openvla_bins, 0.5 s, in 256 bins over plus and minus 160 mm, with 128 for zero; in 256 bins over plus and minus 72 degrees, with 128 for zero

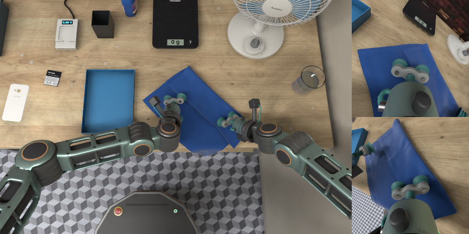R 169 7 922, -49 -28 82, 84 -41 36, 40. L -5 -64 929, 10 -64 77, 95 -17 -26, 40. Camera 1809, 1 -24 -97

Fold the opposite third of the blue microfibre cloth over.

129 127 128 128 128 128 255 128 128 128 128 128 128 255
